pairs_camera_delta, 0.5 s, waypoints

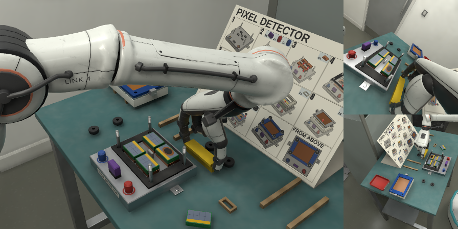R 70 85 860, 2 81 59, -59 -47 66, 61, tips 21 11 177, 22 122 178, 9 64 89, -15 61 79, -31 60 72. Base. Camera 611, -2 -81 -59

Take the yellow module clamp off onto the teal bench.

position x=+0 y=+3 z=+1 grip=-15 thumb thumb_x=+1 thumb_y=+27 thumb_z=-2 index index_x=+2 index_y=-27 index_z=-2 middle middle_x=+0 middle_y=+0 middle_z=+0 ring ring_x=+0 ring_y=+1 ring_z=+0 little little_x=+1 little_y=+0 little_z=+0 | base forward=+0 left=+0 turn_left=+0.0
